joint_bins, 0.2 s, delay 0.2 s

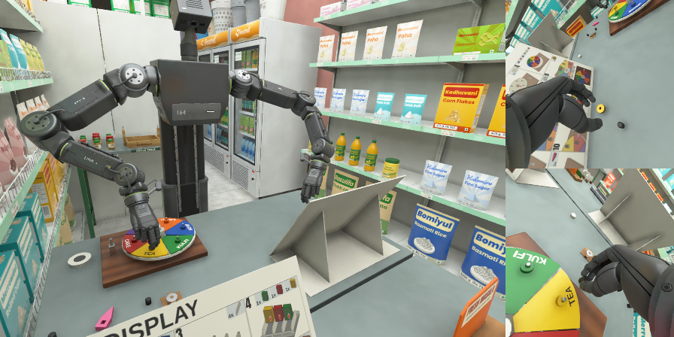R joints 19 63 -59 115 15 -47 59, 422 -249 93, 1 0 -100, 99 17 1, 7, tips 12 28 105, 20 47 105, 6 48 105, -8 35 49, -18 34 45. L joints 48 72 -81 95 111 -34 -61, 439 319 120, 0 0 -100, -50 86 0, 31, tips 12 -18 105, 20 -61 105, 5 -61 105, -8 -33 55, -18 -33 50. Torso joints 888. Base. Camera 1103 -332 540, -81 49 -32, 51 86 3

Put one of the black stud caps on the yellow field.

127 128 128 129 127 128 129 0 128 128 128 128 128 128 128 128 128 128 128 128 128 128 128 128 128 128 128 128 128 128 99 128 128 128 128 128 128 128 128 128 128 128 128 128 128 128 128 128 128 128
